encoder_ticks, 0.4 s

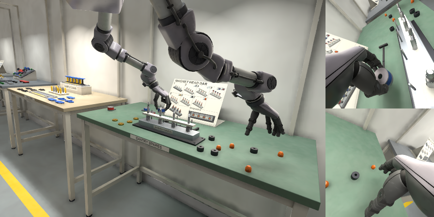R joints 32 -16 47 157 44 -164, 623 9 984, 0 0 -100, 100 0 0, 96, tips 15 -12 123, 26 105 124, 5 106 125, -16 106 122, -40 102 103. L joints -24 52 89 82 -35 -49, 326 518 964, 0 0 -100, -89 46 0, 40, tips 15 -19 124, 23 -75 125, 5 -75 125, -12 -41 60, -27 -39 55. Torso joints 717. Base. Camera 58 -614 1235, 23 95 -23, 97 -23 5
2409,1870,2579,3835,2543,177,96,15,-12,123,26,105,124,5,106,125,-16,106,122,-40,102,103,1776,2640,3056,2981,1647,1496,40,15,-19,124,23,-75,125,5,-75,125,-12,-41,60,-27,-39,55,717,0,0,2048

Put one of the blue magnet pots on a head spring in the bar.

2409,1870,2578,3834,2543,178,96,15,-12,123,26,105,124,5,106,125,-16,106,122,-40,102,103,1832,2631,3252,2895,1444,1518,26,17,-42,118,22,-63,123,5,-64,122,-12,-41,60,-27,-39,54,717,0,0,2048
